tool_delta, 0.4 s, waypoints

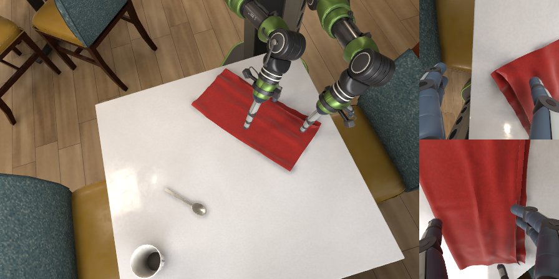R 85 831 455, -1 100 -1, 65 2 76, 113, tips 0 -84 141, 12 42 146, -12 51 146. L 273 829 399, 9 100 1, -95 9 -31, 126, tips 0 75 146, 12 -74 147, -12 -74 147. Camera 879, -9 92 39, 99 10 0

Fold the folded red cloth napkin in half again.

R448492508502499502499t500500500i500500500m500500500 L500480508504500523500t500499500i500499500m500501500
